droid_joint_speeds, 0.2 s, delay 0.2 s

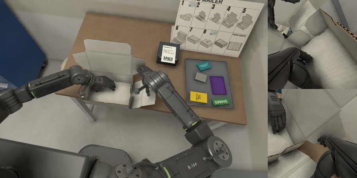R joints 35 55 -49 113 49 -61 21, 493 -205 921, -3 -2 -100, 88 47 -3, 81, tips 13 -31 89, 17 110 90, 3 111 91, -10 110 88, -26 105 71. L joints 39 25 -65 88 60 -50 -24, 470 -3 813, 2 -3 -100, -31 95 -3, 81, tips 12 8 104, 17 -87 105, 3 -86 105, -11 -86 103, -23 -86 87. Torso joints 782. Base. Camera 124 -215 1652, 41 6 -91, 18 -98 1

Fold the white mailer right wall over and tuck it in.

[0.28, -0.26, -0.09, -0.61, 0.56, -0.10, -1.07, 0.00, 0.000, 0.000, 0.000, 0.000, 0.000, 0.000, 0.000, 0.000, 0.000, 0.000, 0.000, 0.000, 0.000, 0.000, 0.000, 0.00, 0.00, 0.00, 0.00, 0.00, 0.00, 0.00, 0.03, 0.000, 0.000, 0.000, 0.000, 0.000, 0.000, 0.000, 0.000, 0.000, 0.000, 0.000, 0.000, 0.000, 0.000, 0.000, 0.000, 0.000, 0.000, 0.00]
